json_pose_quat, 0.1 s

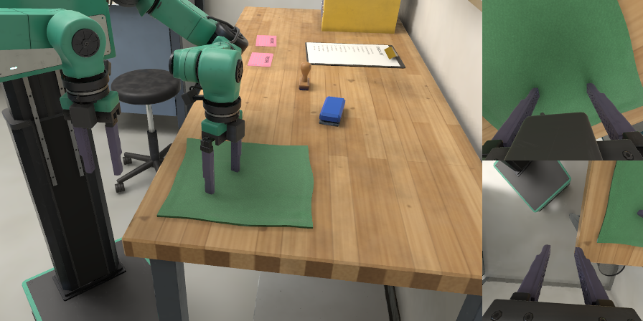R 371 -22 99, 0 0 -100, 70 71 0, 40. L 425 194 18, 0 0 -100, 35 -94 0, 80. Camera 1023 -213 531, -67 50 -55, 60 80 1
{"right": {"position": [0.371, -0.022, 0.099], "rotation": [0.001, 0.378, 0.926, 0.001], "gripper": 0.040}, "left": {"position": [0.425, 0.194, 0.018], "rotation": [0.002, 0.984, 0.177, -0.002], "gripper": 0.080}}

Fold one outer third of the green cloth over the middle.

{"left": {"position": [0.430, 0.194, 0.033], "rotation": [0.003, 0.986, 0.166, 0.003], "gripper": 0.070}}
